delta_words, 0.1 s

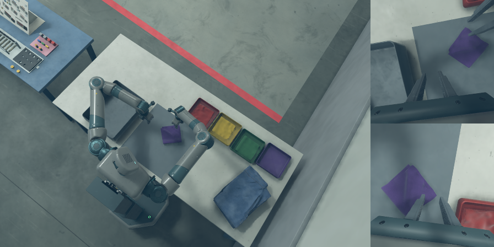R 51 2129 759, -2 100 -3, 60 3 80, 48. L -197 2029 754, 0 100 0, 80 0 -61, 40. Base. Camera 2976, 5 94 34, 100 -5 0

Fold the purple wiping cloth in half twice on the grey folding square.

R right 2 down 12 away 2 tipaway 0 close 6 L right 0 B500500500
